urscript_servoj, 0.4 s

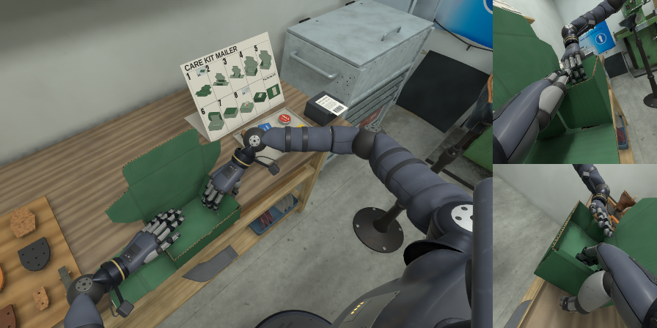R joints 69 39 -81 82 114 -55 -62, 547 -95 854, 0 15 -99, 2 99 15, 62, tips 15 12 125, 21 88 126, 4 90 125, -12 106 122, -28 87 109. L joints 41 39 -50 73 129 -60 -78, 543 113 837, -5 -61 -79, -24 78 -58, 27, tips 50 -106 74, 27 -143 97, 4 -153 102, -17 -145 98, -39 -122 86. Torso joints 669. Base. Camera 205 178 1578, 44 -46 -78, -69 -72 4
servoj([1.1976, 0.6856, -1.4167, 1.4273, 1.9847, -0.9609, -1.0785]) # right
rq_move(91) # right
set_thumb([0.015, 0.012, 0.125]) # right
set_index([0.021, 0.088, 0.126]) # right
set_middle([0.004, 0.090, 0.125]) # right
set_ring([-0.012, 0.106, 0.122]) # right
set_little([-0.028, 0.087, 0.109]) # right
servoj([0.7178, 0.6761, -0.8813, 1.2673, 2.2598, -1.0494, -1.3530]) # left
rq_move(183) # left
set_thumb([0.050, -0.106, 0.074]) # left
set_index([0.027, -0.143, 0.097]) # left
set_middle([0.004, -0.153, 0.102]) # left
set_ring([-0.017, -0.145, 0.098]) # left
set_little([-0.039, -0.122, 0.086]) # left
set_torso([0.669])
set_base([0.000, 0.000, 0.0000])

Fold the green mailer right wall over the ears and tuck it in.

servoj([1.1708, 0.6913, -1.3886, 1.4055, 2.0246, -0.9674, -1.1297]) # right
rq_move(115) # right
set_thumb([0.015, 0.016, 0.125]) # right
set_index([0.021, 0.082, 0.126]) # right
set_middle([0.004, 0.086, 0.125]) # right
set_little([-0.028, 0.084, 0.109]) # right
servoj([0.7201, 0.6591, -0.8910, 1.2291, 2.2638, -1.0679, -1.3438]) # left
rq_move(179) # left
set_thumb([0.052, -0.105, 0.075]) # left
set_little([-0.040, -0.122, 0.085]) # left
set_base([0.000, 0.000, -0.0002])
